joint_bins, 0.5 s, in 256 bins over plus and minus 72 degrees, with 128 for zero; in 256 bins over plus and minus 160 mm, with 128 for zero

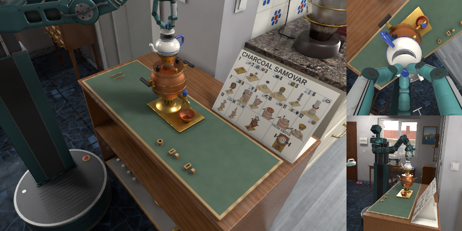R joints -57 86 43 32 -102 142, 367 538 410, -1 -1 -100, 33 -94 0, 10, tips 0 -12 152, 12 7 151, -12 7 152. Torso joints 633. Base. Camera 1082 -24 778, -57 47 -67, 64 77 0

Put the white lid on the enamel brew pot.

128 123 133 128 129 128 0 128 128 128 128 128 128 128 128 128 128 128 128 128
